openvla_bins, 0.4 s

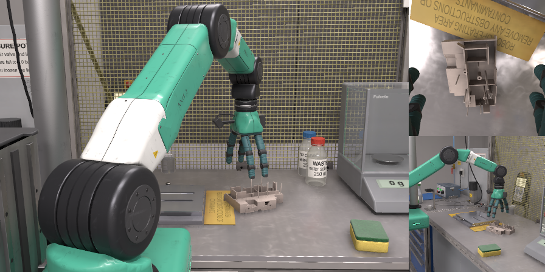R 111 79 1094, 2 98 21, -33 -19 92, 126, tips 18 -74 146, 18 74 147, -18 74 147, -18 -74 147. Camera 415, -1 -98 -21

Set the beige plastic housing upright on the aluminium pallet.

155 132 130 127 124 129 255 128 128 128 128 128 128 128 128 128 128 128 128
